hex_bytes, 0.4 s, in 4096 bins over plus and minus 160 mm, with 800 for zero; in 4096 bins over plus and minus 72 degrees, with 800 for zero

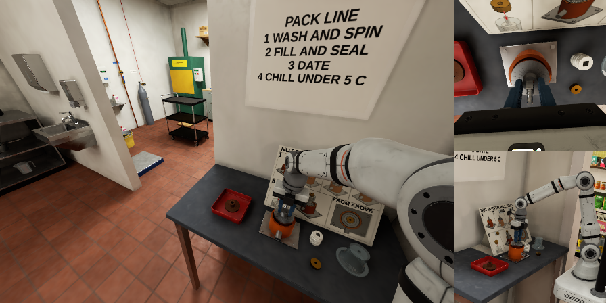R 223 492 388, 0 100 0, 89 0 -46, 27. Base. Camera 609, 0 51 86, 100 0 0

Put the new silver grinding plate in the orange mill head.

811803867800800800FF5800800800
